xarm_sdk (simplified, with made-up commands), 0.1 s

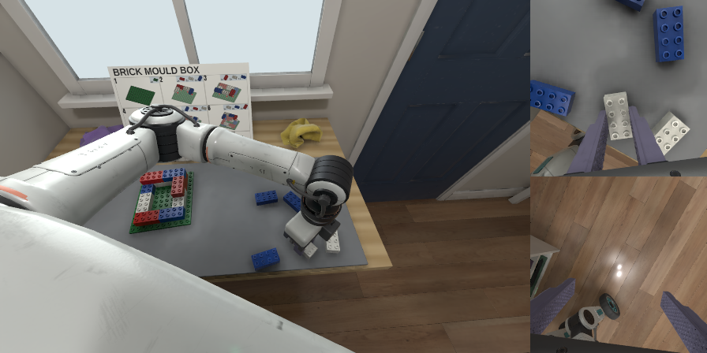R 271 -500 121, 0 0 -100, -71 -71 0, 128. L 353 9 26, 0 0 -100, 91 -41 0, 30. Base. Head 22 51. Camera 140 29 530, 58 24 -78, 38 -93 0
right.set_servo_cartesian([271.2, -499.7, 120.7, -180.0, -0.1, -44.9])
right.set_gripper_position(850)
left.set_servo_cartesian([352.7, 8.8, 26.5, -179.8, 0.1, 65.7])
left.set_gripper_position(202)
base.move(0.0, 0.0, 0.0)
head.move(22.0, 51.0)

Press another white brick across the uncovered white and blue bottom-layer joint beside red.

left.set_servo_cartesian([352.7, 8.8, 38.5, -179.9, 0.1, 65.7])
left.set_gripper_position(138)
base.move(-0.1, 0.0, 0.0)
head.move(21.9, 51.0)
